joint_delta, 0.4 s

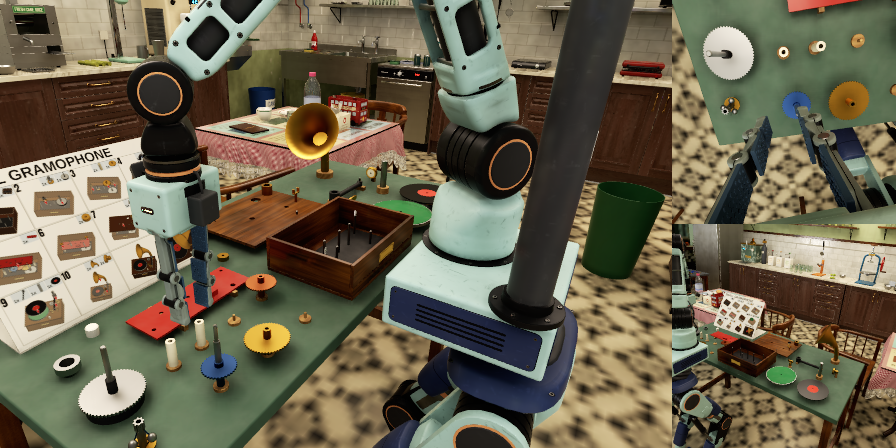R joints -54 21 -6 115 2 45 40, 315 319 169, 0 -1 -100, 11 -99 1, 34. Torso joints 355. Base. Camera -115 661 530, 46 -78 -42, -85 -52 3

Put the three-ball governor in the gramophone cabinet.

R444609510396515492609500 B500500500
